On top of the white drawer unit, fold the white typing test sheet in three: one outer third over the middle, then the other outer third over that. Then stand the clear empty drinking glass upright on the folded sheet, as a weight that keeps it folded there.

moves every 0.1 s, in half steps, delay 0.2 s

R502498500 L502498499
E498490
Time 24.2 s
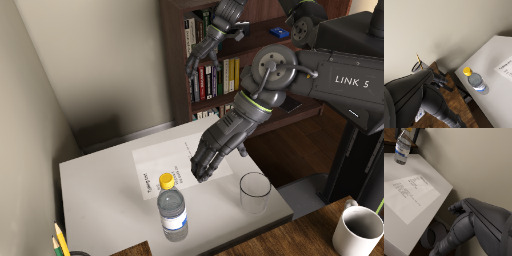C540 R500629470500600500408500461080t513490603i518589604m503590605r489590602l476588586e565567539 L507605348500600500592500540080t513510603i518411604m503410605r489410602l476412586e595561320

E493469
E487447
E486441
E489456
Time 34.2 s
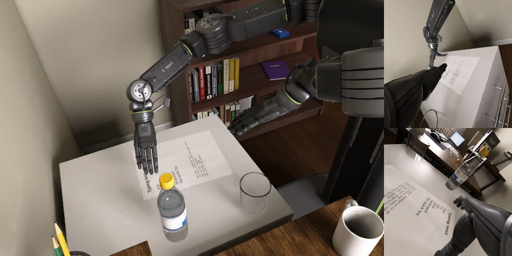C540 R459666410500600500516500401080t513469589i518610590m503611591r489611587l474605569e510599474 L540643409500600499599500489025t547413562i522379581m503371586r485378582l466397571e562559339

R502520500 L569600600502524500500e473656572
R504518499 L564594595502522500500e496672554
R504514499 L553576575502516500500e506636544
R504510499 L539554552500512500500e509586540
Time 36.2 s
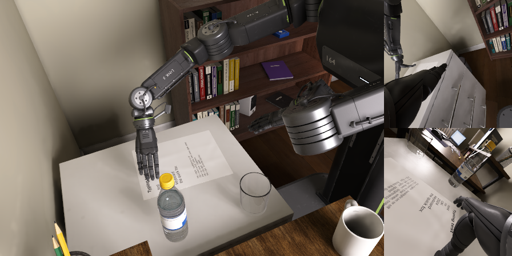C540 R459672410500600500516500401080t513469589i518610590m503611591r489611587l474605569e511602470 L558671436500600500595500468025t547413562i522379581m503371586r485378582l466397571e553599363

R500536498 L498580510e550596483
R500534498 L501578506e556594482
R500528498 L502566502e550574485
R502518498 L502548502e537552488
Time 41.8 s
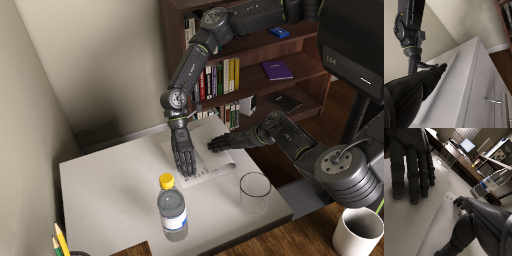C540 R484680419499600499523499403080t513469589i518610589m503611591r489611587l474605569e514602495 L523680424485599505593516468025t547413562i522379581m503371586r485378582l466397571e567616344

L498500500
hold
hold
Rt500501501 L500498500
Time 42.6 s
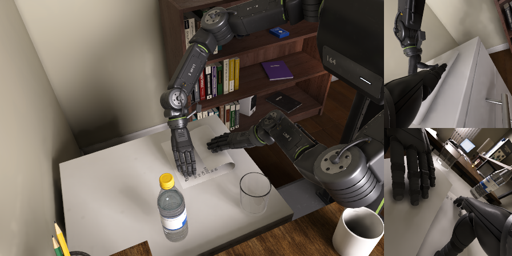C540 R484680419499600499523499403080t513469589i518610589m503611591r489611587l474605569e514602495 L522680424485599505593516468025t547413562i522379581m503371586r485378582l466397571e567616345

L498522500504500513500
L498528500505500517500
L496532499507500519500
L498530500507500519500
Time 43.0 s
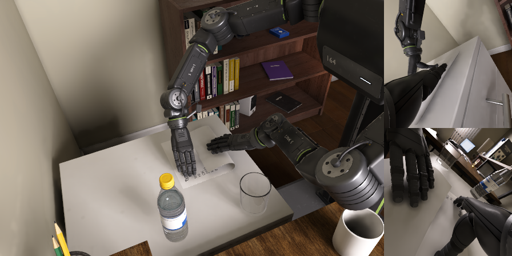C540 R484680419499600499523499403080t513469589i518610589m503611590r489611587l474605569e514602495 L522683425481598506593520468025t547413562i522379581m503371586r485378582l466397571e568618345

L500514500506500513500
L509496497
L530484483e511494474
L555486463e525492454
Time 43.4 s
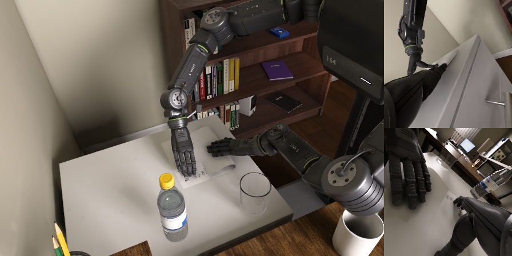C540 R484680419499600499523499403080t513469589i518610589m503611590r489611587l474605569e514602495 L521686425471595510590530469025t547413562i522379581m503371586r485378582l466397571e573624345

L577490447e542494438
L586498438e553498434
L572508448e550502448
L553518463e539506466
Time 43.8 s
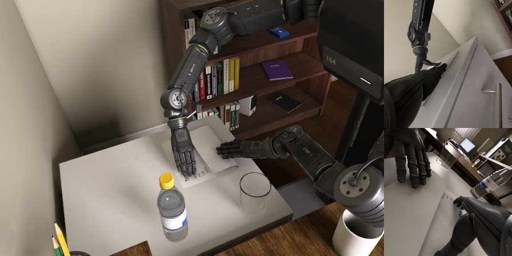C540 R484680419499600499523499403080t513469589i518610589m503611590r489611587l474605569e514602495 L530684419471595510590531469025t547413562i522379581m503371586r485378582l466397571e577623338

L530522481e523506486
Rt500501501 L516520491
L507506495
L502492498m501502502
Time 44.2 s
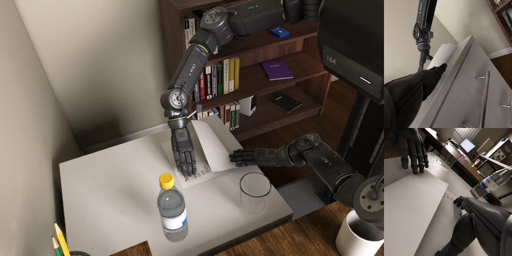C540 R484680419499600499523499403080t512469589i518610589m503611590r489611587l474605569e514602495 L538686413470595510590531469025t547413562i522379581m503370585r485378582l466397571e584624331

Rm500492505 L492484521
L479482547m500503502
L468488575m500501501e454514565
Rm501494504 L464494587e452516577
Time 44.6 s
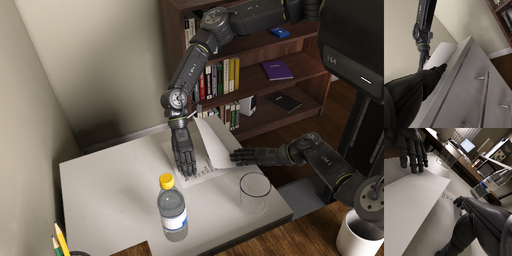C540 R484680419499600499523499403080t512469589i518610589m503610591r489611587l474605569e514602494 L538685414471595510590531469025t547413562i522379581m504371586r485378582l466397571e584624332

L468506574m500499499e463516570
Rm501494504 L478516553e480516553
L491518529e492514531
L498514512e499510516
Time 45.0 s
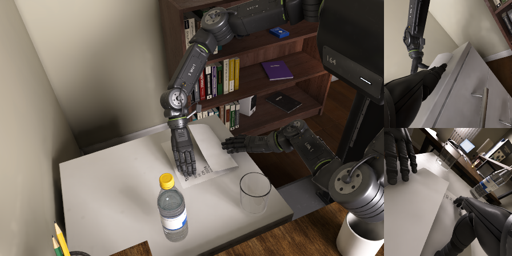C540 R484680419499600499523499403080t513469589i518610589m504610591r489611587l474605569e514602495 L532685427471595510590531469024t547413562i522379581m504372586r485378582l466397571e576627343

L500502502e499502504
L500490502
L490482523
L479480549
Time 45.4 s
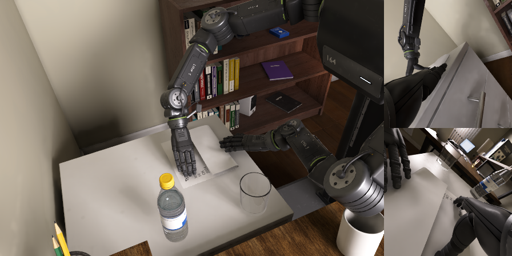C540 R484680419499600499523499403080t513469589i518610589m503611591r489611587l474605569e514602495 L531687430471595510590531469025t547413562i522379581m504371585r485378582l466397571e575628347

L468486575e469502572
Rm500494504 L464494587e468504586
L470504576
L480514553e500518557
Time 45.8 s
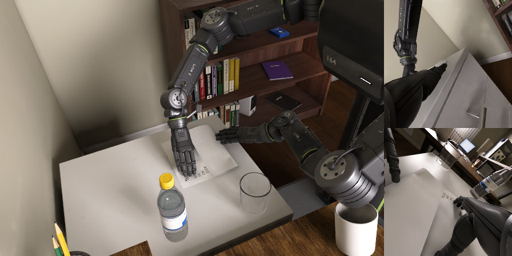C540 R484680419499600499523499403080t513469589i518610589m504610591r489611587l474605569e514602495 L527685439471595510590531469025t547413562i522379581m504371585r485378582l466397571e572628353

L491518529e515524531
L496518509e519524516
hold
L500506498
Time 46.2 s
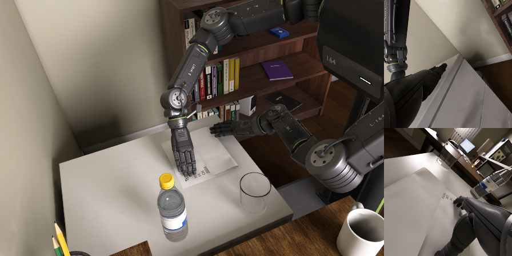C540 R484680419499600499523499403080t513469589i518610589m503611591r489611587l474605569e514602495 L524687448471595510590530469025t547413562i522379581m504371585r485378582l466397571e571631364

hold
Rm500494503 Lm500500501
hold
hold
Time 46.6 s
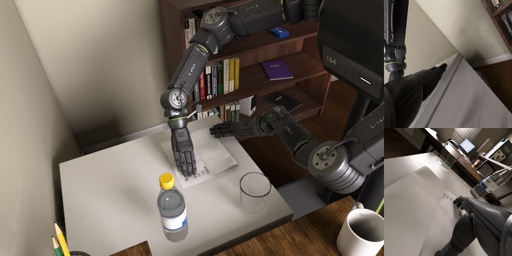C540 R484680419499600499523499403080t513469589i518610589m503611591r489611587l474605569e514602495 L524688448471595510590531469025t547413562i522379581m504371585r485378582l466397571e573633364

Lm500501501
hold
hold
Lm500502502
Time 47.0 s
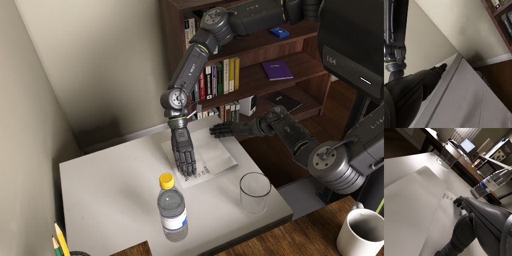C540 R484680419499600499523499403080t513469589i518610589m503610590r489611587l474605569e514602495 L524688448471595510590531469025t547413562i522379581m504370585r485378582l466397571e573633364

Rt500501502
L502492500
Rm500495504 L504484499
L521470494499500496500
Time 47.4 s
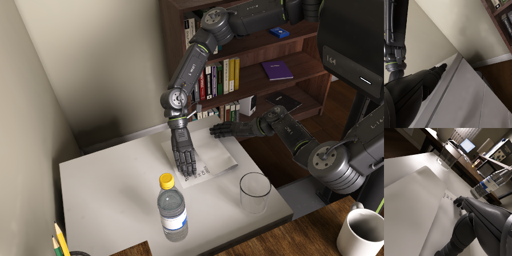C540 R484680419499600499523499403080t513469589i518610589m503610590r489611587l474605569e514602495 L524688448471595510590531469025t547413562i522379581m504371585r485378582l466397571e573633364

Rt500501501 L541462489496500489500m500500499
Re508520501 L539468489m500499499
hold
Re512528502 L513492496499500496500
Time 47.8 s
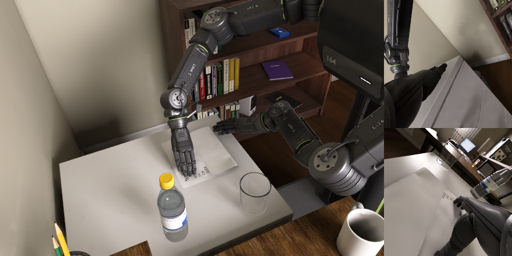C540 R484680419499600499523500403080t513469589i518610589m503611591r489611587l474605569e514602495 L528683447474596509591528469024t547413562i522379581m504372586r485378582l466397571e572632362

R506510499502490500500t500501500 L534486492497500491500
R509510496502478500500 L564474485495500483500e499494482
R512510490502460500500 L589470478492500476500e502496478
R513508486502446498500 L602472478491500472500e479474484
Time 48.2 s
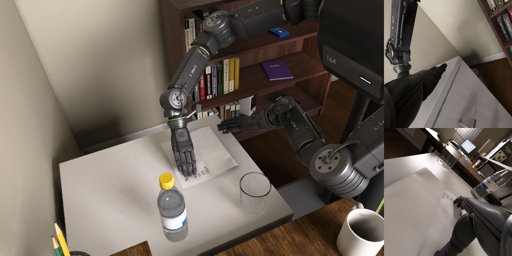C540 R484680419499600499526499403080t514469589i518610589m502611591r489611587l474605569e515605495 L532681446478597508592524469025t547413562i522379581m504371586r485378582l466397571e572631361

R515508486504436499500m503494503 L604488478491502472500e428414505
R517508487504432501500 L596510475489500472500e411390522
R519508487504430501500t498501502m504495504 L568546472490500478500e450438517
R520508489504430501500 L539572475e508510501
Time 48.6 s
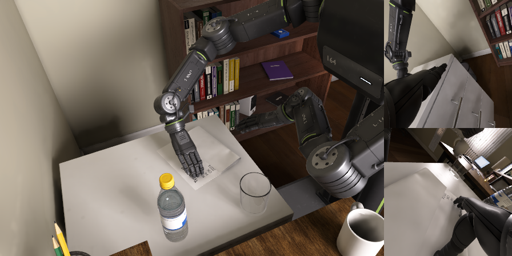C540 R486680417500600499554499416080t514468588i518610589m502610591r489611587l474605569e515607489 L550677443492600504594509467025t547413562i522379581m504371586r485378582l466397571e569626358

R522508490504432501500e494496424 L519576483e539552489
R522508492504434501500e495494428 L510560490e547556486
R517510495504446501500t497501501m503495503 L505536495e534538490
R513508498502460500500 L502518498
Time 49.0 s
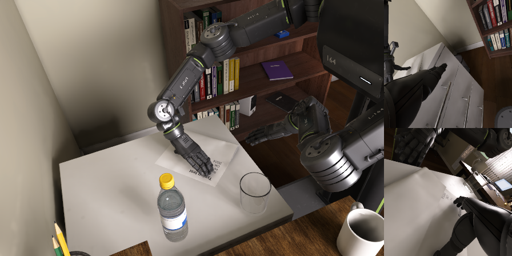C540 R488680415500600499582499443080t514469589i518610589m503611591r489611587l474605569e513607477 L557688439500600500595500468025t547413562i522379581m504371586r485378582l466397571e565622359

R508504499502476500500
R506498501
R504486501
R504474503502500502500
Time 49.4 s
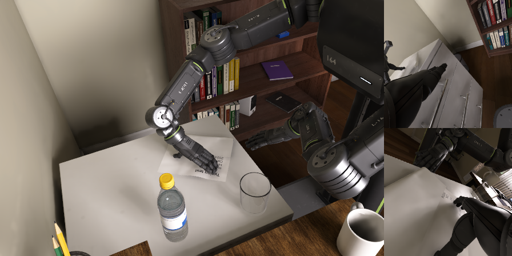C540 R490680414500600499592499462080t513469589i518610589m505610591r489611587l474605569e513606470 L557691438500600500595500468025t547413562i522379581m504371586r485378582l466397571e570627358

R505472505502512502500t500500499m499498501
R507478507502528500500t501499499m498503498
R506484511500550500500m498504497
R505486515500568500500t501500500
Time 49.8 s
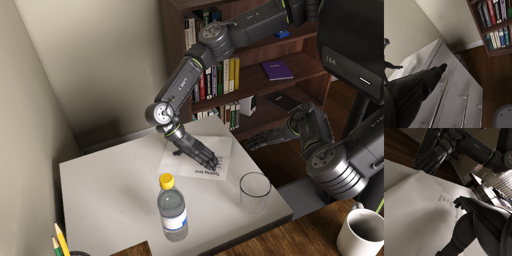C540 R490677415499600500591500459080t511469589i518610589m505606594r489611587l474605569e512604472 L557691438500600500595500468025t547413562i522379581m504371586r485378582l466397571e570627358

R507486518500580500500m499502499
R509484520498586500500
R509484520498588500500
R509486520498588500500
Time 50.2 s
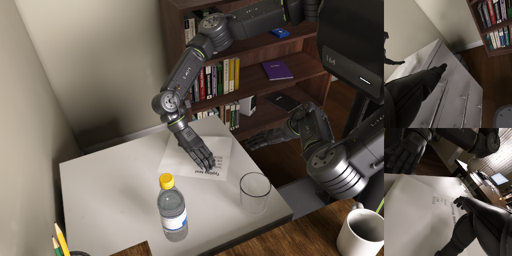C540 R491674417499600501568501427080t512469589i518610589m503610591r489611587l474605569e512603485 L557691438500600500595500468025t547413562i522379581m504371586r485378582l466397571e570627358

R509490518498586500500
R509494518498584500500
R508496514498566500500
R507498507498544500500
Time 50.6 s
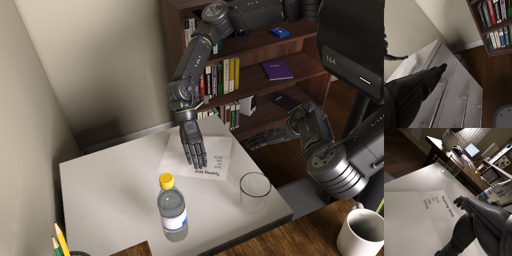C540 R491673421499600501523501403080t513469589i518610589m503611591r489611587l474605569e515599501 L557691438500600500595500468025t547413562i522379581m504371586r485378582l466397571e570627358

R505498505498528500500
R506500503498522500500e499486506
R504500503500520500500
R504500503500520500500
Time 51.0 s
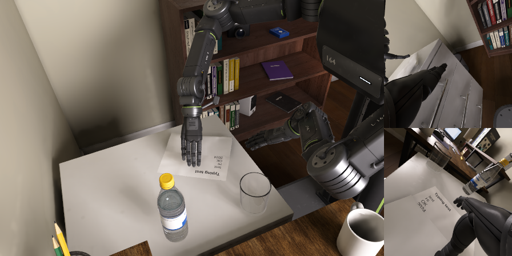C540 R492672423499600500496500400080t513469589i518610589m503611591r489611587l474605569e517595506 L557691438500600500595500468025t547413562i522379581m504371586r485378582l466397571e570627358

R509500494498516498500e509518508
R517502487498514498500e533574520
R509500497500518500500e561620531
R500500510500526502500e588652528
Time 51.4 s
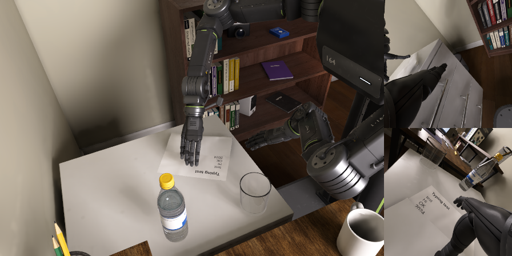C540 R493673422500600499485499401080t513469589i518610589m503611591r489611587l474605569e517594507 L557691438500600500595500468025t547413562i522379581m504371586r485378582l466397571e570627358

R493500517502532502500e603658513
R494504519502534502500e610652489
R497506518502536502500e609636471
R501506516502538502500e606620456
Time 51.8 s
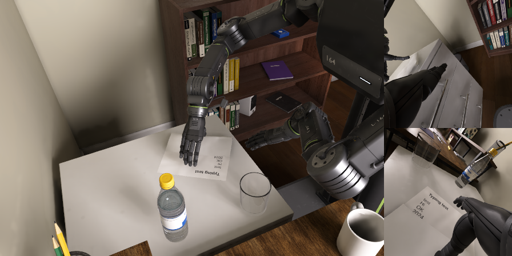C540 R493672422500600499472499404080t513469589i518610589m503611591r489611587l474605569e529616511 L557691438500600500595500468025t547413562i522379581m504371586r485378582l466397571e570627358

R503506515502548502500e624624423
R503506515502560500500e643626384
R505508517502562500500e635602374
R507508516502552498500e605566391
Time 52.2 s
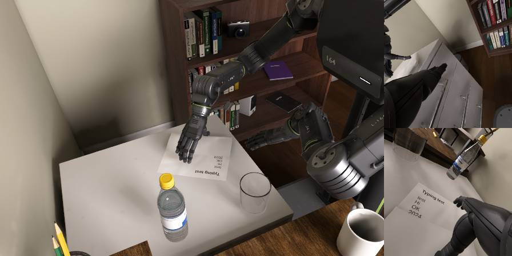C540 R493673425499600499450499414080t513469589i518610589m503611591r489611587l474605569e547638505 L557691438500600500595500468025t547413562i522379581m504371586r485378582l466397571e570627358

R506506509504532501500e562534430
Re529514463
hold
hold
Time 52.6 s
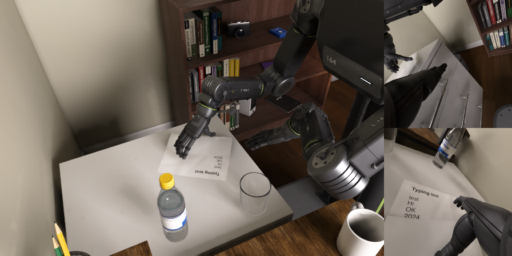C540 R494675428500600499428500431080t513469589i518610589m503611591r489611587l474605569e566652487 L557691438500600500595500468025t547413562i522379581m504371586r485378582l466397571e570627358

R503498496500500500500
hold
R502500498
R500506500
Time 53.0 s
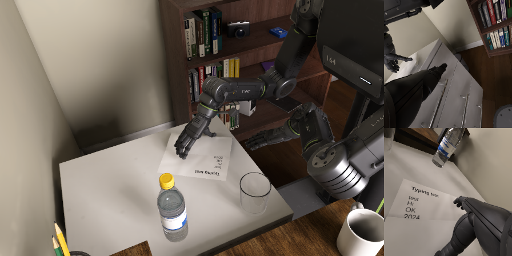C540 R494675427500600500427500431080t513469589i518610589m503611591r489611587l474605569e568652485 L557691438500600500595500468025t547413562i522379581m504371586r485378582l466397571e570627358

R500516500
R498526502
R498530502
R498526502
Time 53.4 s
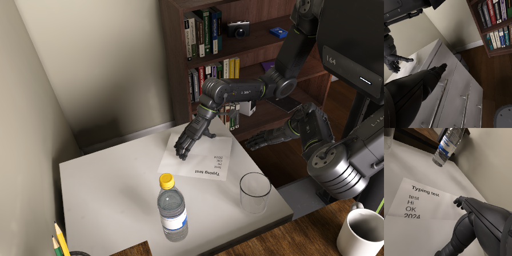C540 R493677427500600500427500431080t513469589i518610589m503611591r489611587l474605569e568652485 L557691438500600500595500468025t547413562i522379581m504371586r485378582l466397571e570627358

R500518500500494500500
R500510500500482500500
R500508502500466500500
R497506504500448500500m501499501
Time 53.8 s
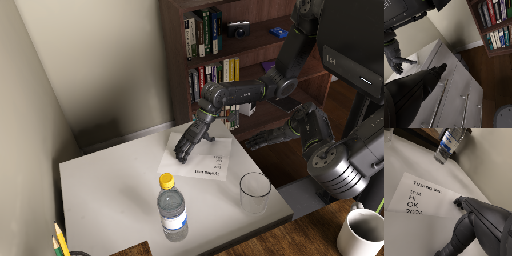C540 R493680427500600500428499430080t513469589i518610589m503611590r489611587l474605569e569653485 L557691438500600500595500468025t547413562i522379581m504371586r485378582l466397571e570627358

R495506505500434500500t499500500m502499501
R497506504500426500500e425462555
R499506504500424498500e411446565
R503506505500424498500e405434566
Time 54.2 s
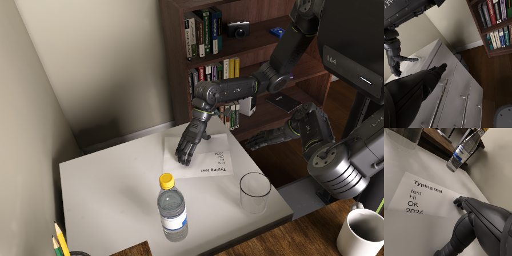C540 R492680428499600500452499412080t514469588i518610589m502611590r489611587l474605569e562650490 L557691438500600500595500468025t547413562i522379581m504371586r485378582l466397571e570627358

R505506507500424498500t498500501m502499502e407428552
R509506508500424498500e414428537
R513506508500424498500e419432520
R517508507500424498500t498501500m502499502e426436507
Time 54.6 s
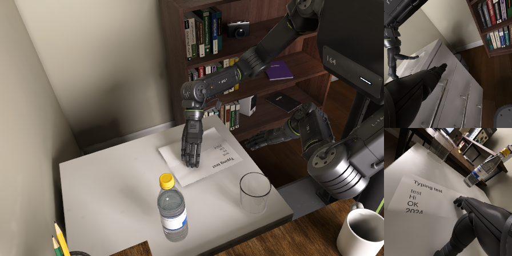C540 R492680428499600500495500400080t513468589i518610589m503611590r489611587l474605569e547640500 L557691438500600500595500468025t547413562i522379581m504371586r485378582l466397571e570627358

R519508508502424498500e432440494
R521508506502424498500e438444485
R525508507502424498500e443448477
R531506506502424498500e446450474
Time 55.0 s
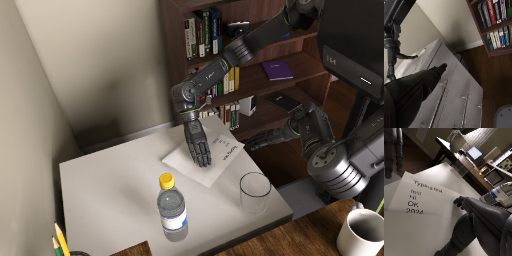C540 R494680429499600499538500407080t512469589i518610589m503612590r489611587l474605569e535629503 L557691438500600500595500468025t547413562i522379581m504371586r485378582l466397571e570627358

R535506506502424498500e450452471
R539506507502422498500m502497502e455454469
R543506508502424500500e459456468
R545506508504426501500t500501501e463460467
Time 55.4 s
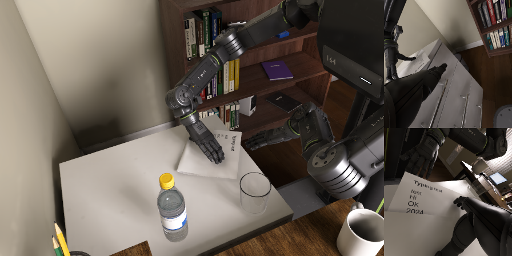C540 R499680429499600499574499432080t512469588i518610589m503612590r489611587l474605569e525620500 L557691438500600500595500468025t547413562i522379581m504371586r485378582l466397571e570627358

R545506510504432501500m502498503e469464468
R537506509504446501500e476472473
R527508507502462500500m502497503e484480479
hold
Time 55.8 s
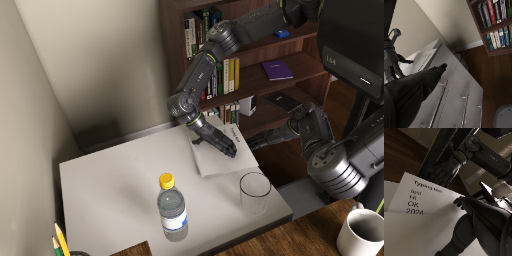C540 R506680430500600499595500468080t512469589i518610589m503612590r489611587l474605569e519613495 L557691438500600500595500468025t547413562i522379581m504371586r485378582l466397571e570627358

Rt501500501
hold
Rm502497503
R504508501
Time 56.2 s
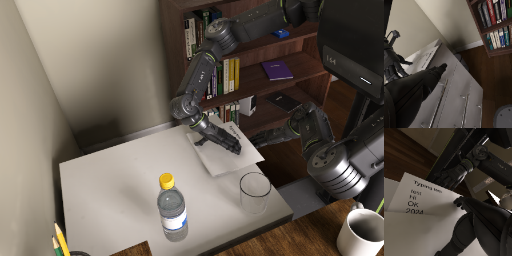C540 R508680431500600499598499479080t512469589i518610589m503611590r489611587l474605569e517610493 L557691438500600500595500468025t547413562i522379581m504371586r485378582l466397571e570627358

Rm502496503
R504504501t500501501
R504498503e494490497
R504486503e490478500
